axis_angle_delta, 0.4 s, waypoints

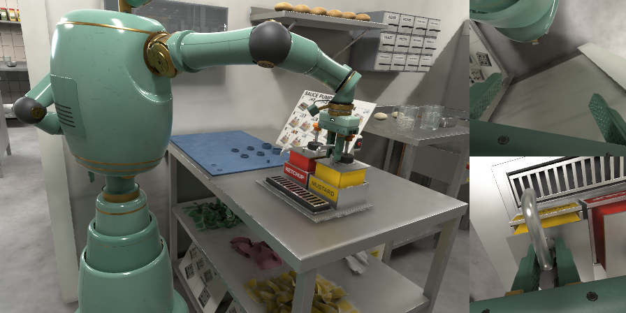R 333 -619 998, -1 -1 -100, 35 94 -2, 19. L 70 262 711, 1 2 -100, -53 85 1, 110. Base. Camera -521 -974 1271, 72 62 -32, 66 -75 5

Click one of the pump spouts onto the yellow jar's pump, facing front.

right position: 0.0 0.0 -1.4; rotation: 0.74 -0.41 0.53 1.1; gripper: 0.0
left position: 0.0 0.0 0.0; rotation: -0.90 -0.23 0.37 0.3
base: 0.0 0.0 0.0
